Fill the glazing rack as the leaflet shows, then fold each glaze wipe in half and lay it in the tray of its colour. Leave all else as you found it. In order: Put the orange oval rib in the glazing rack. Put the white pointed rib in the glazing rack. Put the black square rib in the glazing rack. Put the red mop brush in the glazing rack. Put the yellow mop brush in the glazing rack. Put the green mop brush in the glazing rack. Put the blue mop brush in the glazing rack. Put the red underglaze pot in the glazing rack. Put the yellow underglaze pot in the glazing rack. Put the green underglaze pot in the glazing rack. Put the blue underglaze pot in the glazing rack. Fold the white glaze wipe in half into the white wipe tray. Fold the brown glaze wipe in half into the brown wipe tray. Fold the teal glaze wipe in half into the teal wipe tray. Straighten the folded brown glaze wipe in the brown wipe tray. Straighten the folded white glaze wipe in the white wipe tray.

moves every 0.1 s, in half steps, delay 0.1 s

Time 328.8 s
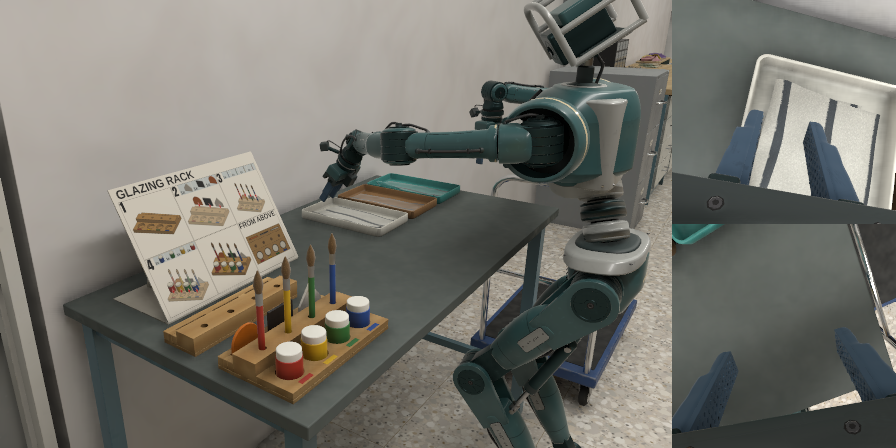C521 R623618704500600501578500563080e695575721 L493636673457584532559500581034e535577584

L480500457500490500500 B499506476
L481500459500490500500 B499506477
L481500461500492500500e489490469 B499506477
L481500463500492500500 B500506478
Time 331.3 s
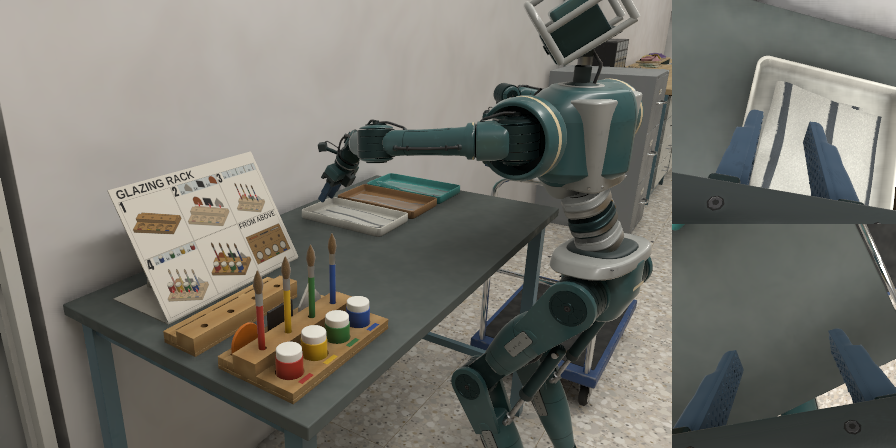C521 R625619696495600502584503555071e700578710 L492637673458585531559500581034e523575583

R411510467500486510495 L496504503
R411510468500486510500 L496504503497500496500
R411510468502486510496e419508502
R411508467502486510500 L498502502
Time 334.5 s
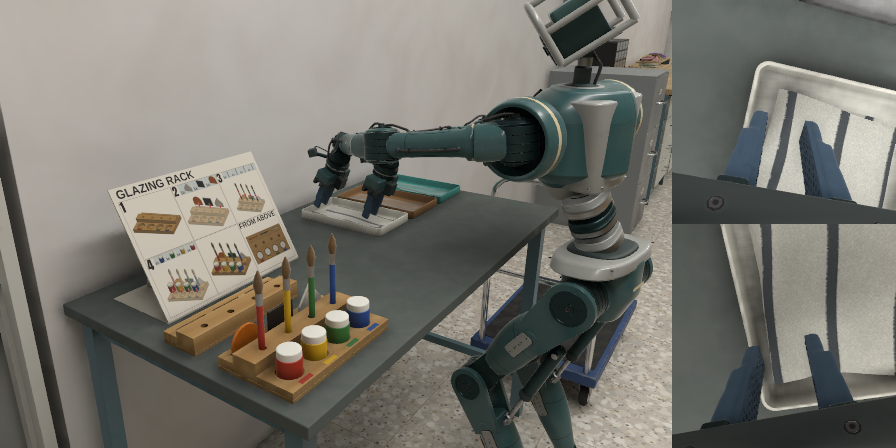C521 R523644649471595513559506581028e610588666 L488643675465591523559503581028e527579592

R494508501 L496508503494500503500
R494510499498500502497 L496510501495500505500
R494512499498500502500 L496510499
R494512501496500503500 L498510500496500503496
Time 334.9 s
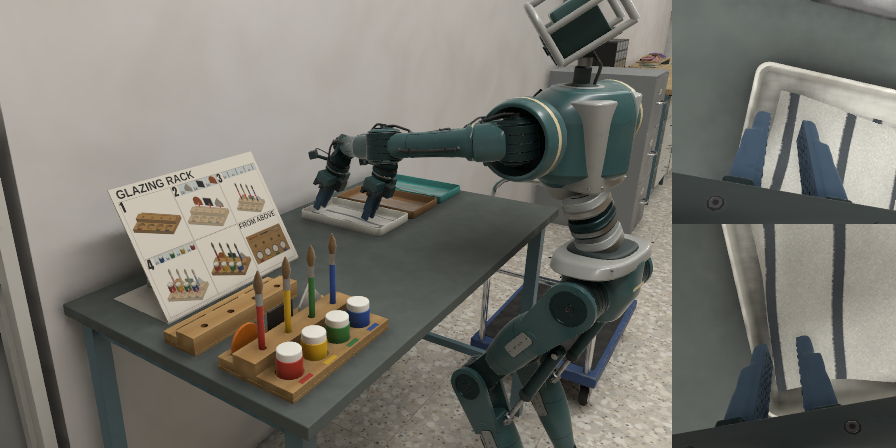C521 R522645649470595512559508580021e610588665 L488645676462591520559507581024e529580594

R496512501 L498510500
R498510500 L500512500
R498510498 L498512500
R498512498500500500503 L498512500
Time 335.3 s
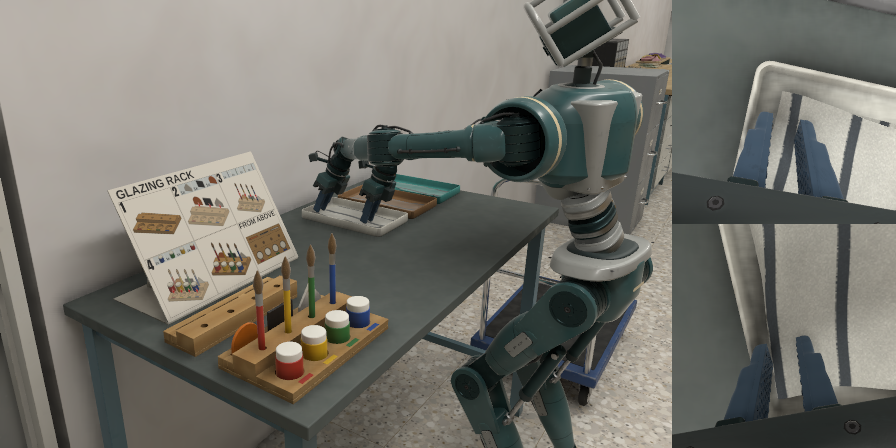C521 R521648649469595511559510580021e610590664 L487648676462591519559508580020e530581595

R500512500 L500512500498500502500
R500512500 L502510500
R500512500500500500496 L502510502500500500500
R500512502 L500510502
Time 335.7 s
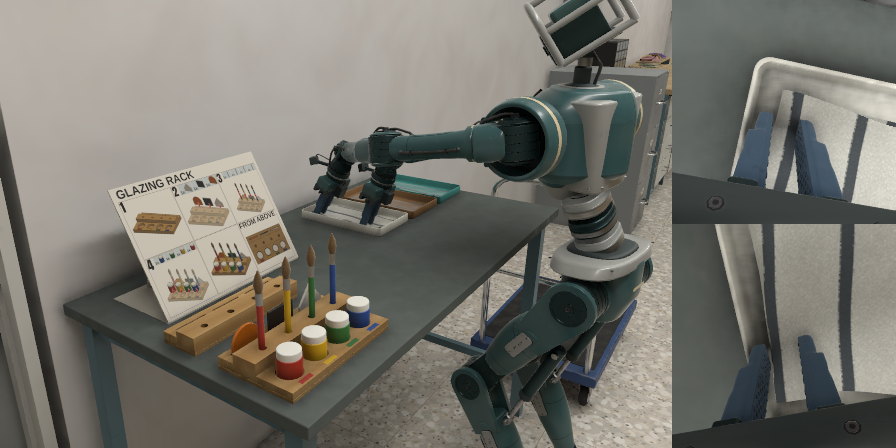C521 R521650649469595511559510580024e610591663 L487650676461590518559509580020e530582596

R501510504 L500510502
R503508506 L500508500
R503508506 L502506500
R503504504
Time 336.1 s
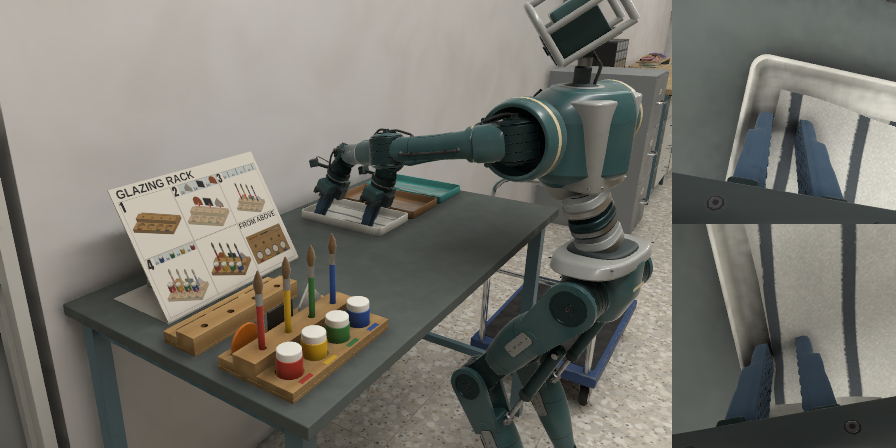C521 R522652650469595511559510580020e611592663 L487651676461590518559509581020e531583597

L500504500
hold
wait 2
R500502502 L500502500
R500500502500500500495 L500500500500500500496
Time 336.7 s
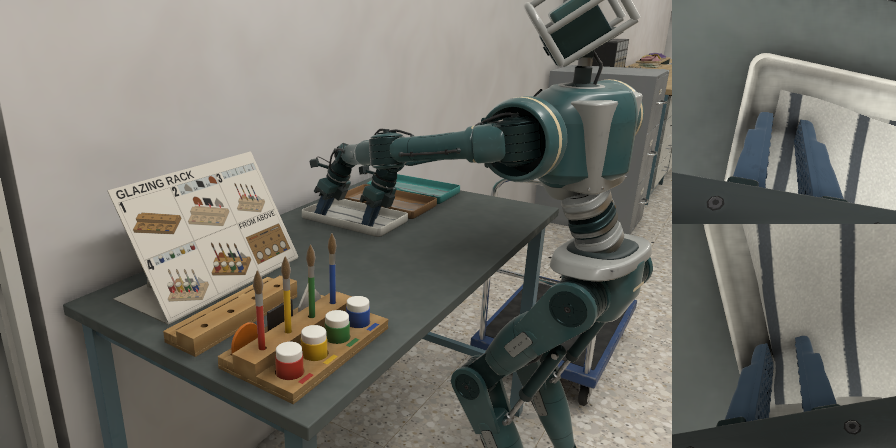C521 R522652650469595511559510580020e611592664 L488651676461590518559509580020e531583597

hold
hold
hold
R500500500500500500496 L498500500500500500495
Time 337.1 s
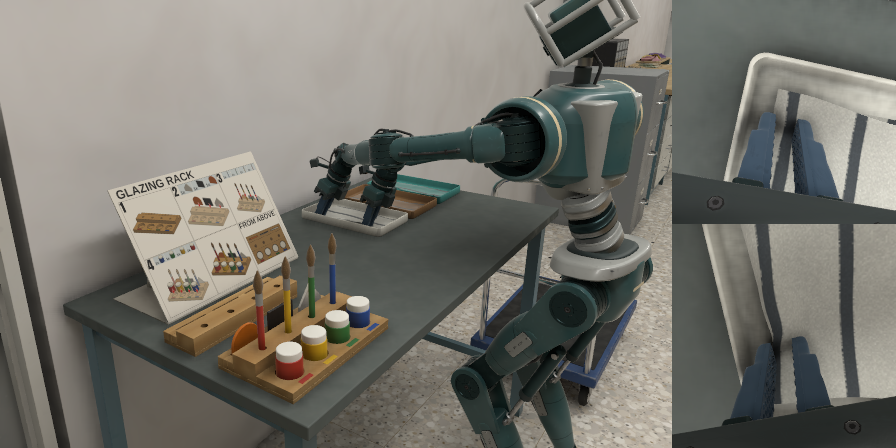C521 R522652650469595511559510580015e611592664 L488651676461590519559509580016e531583596

hold
hold
hold
R500500500500500500497 L500500500500500500497
hold
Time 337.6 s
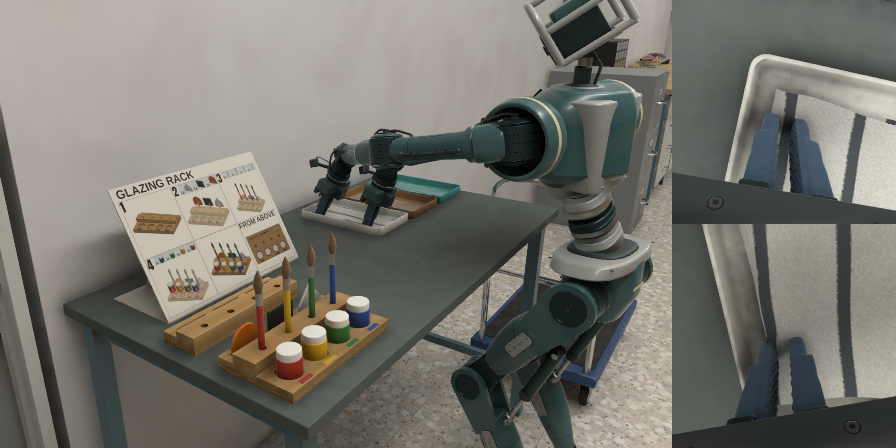C521 R522652650469595511559510580011e611592664 L487651676461590519559509580011e531583596

R500500500500500500503 L500500500500500500504
hold
R500500500500500500497 L500500500500500500497
hold
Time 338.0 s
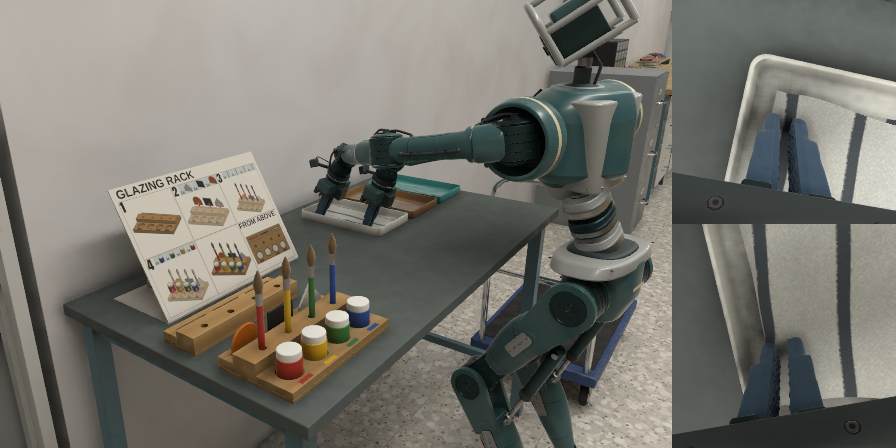C521 R522652650469595511559510580009e611592664 L487651676461590519559509580008e531583596

hold
R498500500500500500506 L500500500500500500507
hold
R500500498
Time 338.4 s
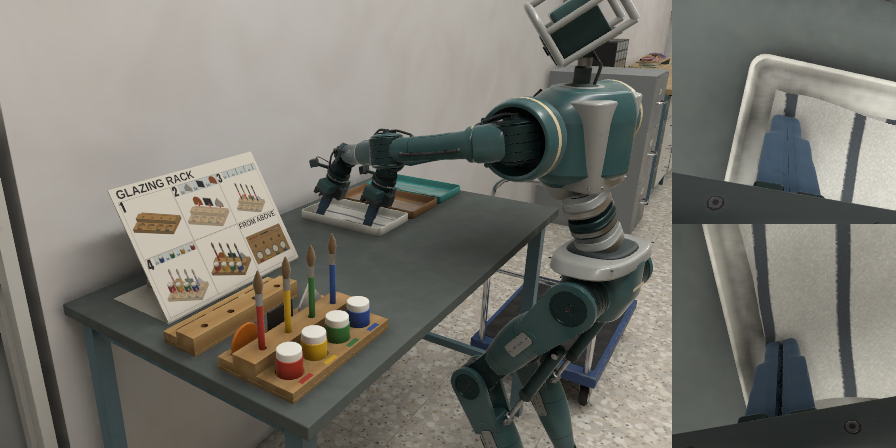C521 R522652651469595511559510580004e611592664 L487651676461590519559508580003e531583596

R500500498500500500497e500492502
R500500500e500492502
R500500502500500500505
hold
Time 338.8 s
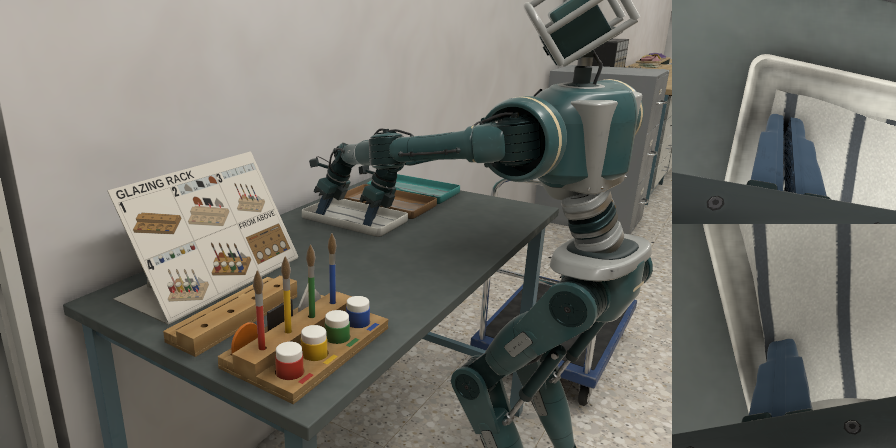C521 R522652650469594511559510580000e611591664 L487651676461590519559508581004e531583596

R500500500
hold
R500500500500500500495 L500500500500500500495
hold
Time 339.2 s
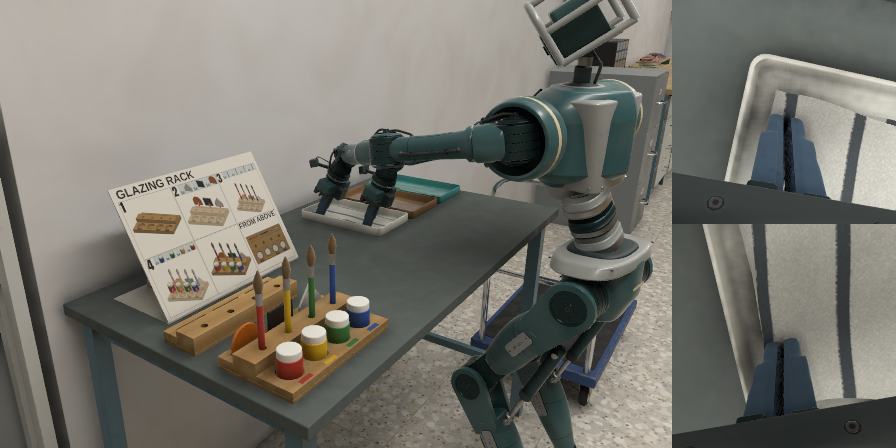C521 R522652650469595511559510580003e611591664 L487651676461590519559508580004e531583596

R500500500
hold
hold
hold
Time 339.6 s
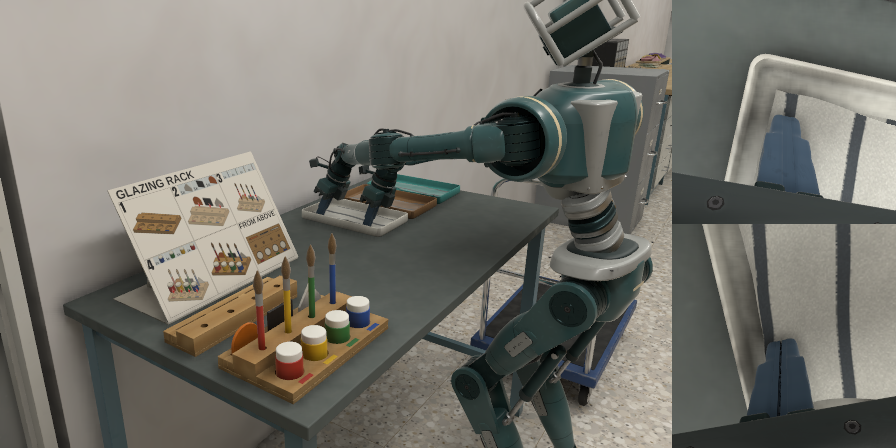C521 R522652650469595511559510580000e611591664 L487651676461590519559509581000e531583596

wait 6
R500494500502500498500 L502494500502500498500
R500490502505500495500 L502488500505500495500
R503484504509500494500 L505482503509500494500
R507482507511500494500 L508482509511500492500
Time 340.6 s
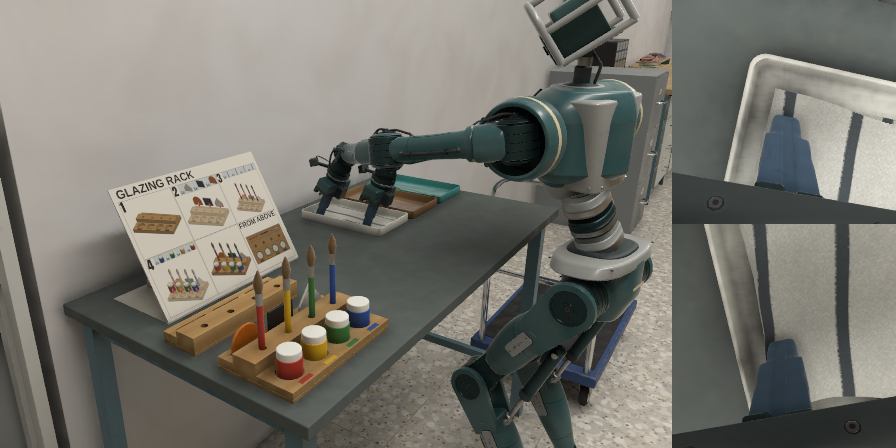C521 R522651651471595513559507581000e610589663 L488650676463591521559505581000e529582594

R512486512507500495500 L513488514
R517496515 L515496516
R519502517 L519502519
R517504515 L517504517
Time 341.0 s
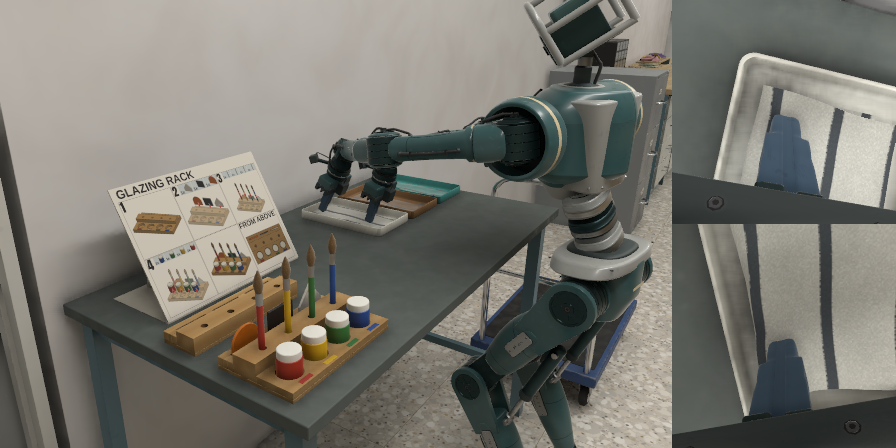C521 R524648653474595517559502581000e610588665 L490648678466591524559500581000e530582595

R512510510 L515510514
R509516507 L510516510
R505518503 L507518507e508502509
R501514504 L505514503
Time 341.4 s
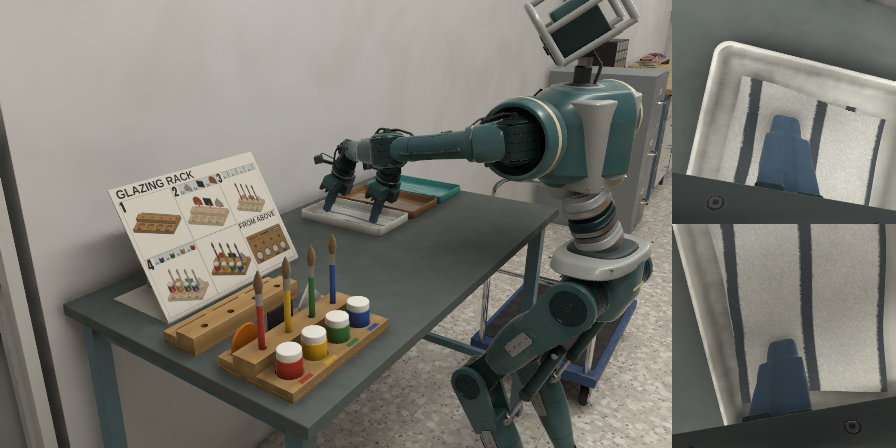C521 R527650655474595517559502581000e613590668 L493650681466591524559501581000e532583598

L500506500
R500502498
hold
hold
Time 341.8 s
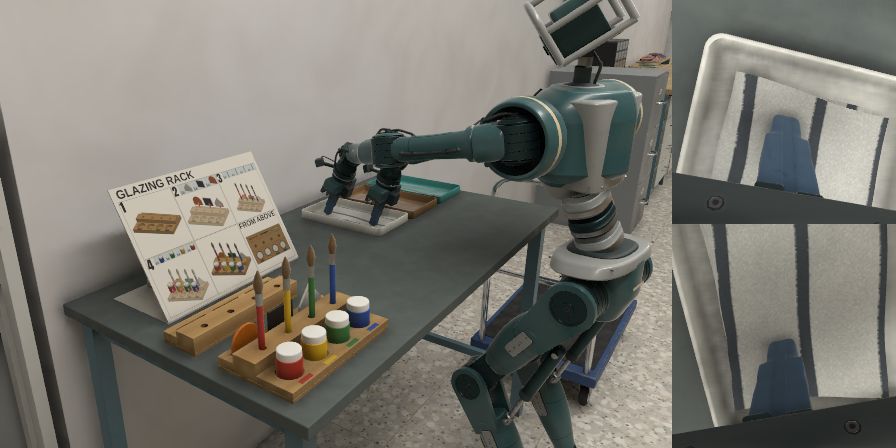C521 R527652655474595517559502581000e613591668 L493652682466591524559501581000e532583598

hold
R500502500 L498502500
R498504502 L498504500
R498506502 L498506502
R498506500 L498506502
